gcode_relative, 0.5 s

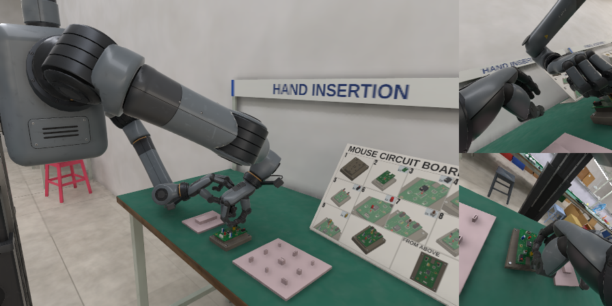R 467 -93 36, -8 -1 -100, -96 25 8, 0, tips 17 39 107, 24 50 108, 6 44 69, -13 41 60. L 521 15 86, 70 -54 -47, -45 17 -87, 26, tips 17 -26 124, 25 -68 125, 6 -68 124, -13 -41 66. Base. Camera -1 -754 460, 55 80 -24, 82 -57 0

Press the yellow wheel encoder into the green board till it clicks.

T1 G91 G1 X-0.5 Y0.2 Z36.3 A0.0 B0.0 C0.0 S12.1
T1 M100 (thumb) -0.4 -15.2 1.5
T1 M100 (index) 1.5 19.3 1.7
T1 M100 (middle) 0.0 0.0 5.5
T1 M100 (ring) -0.1 -1.2 5.8
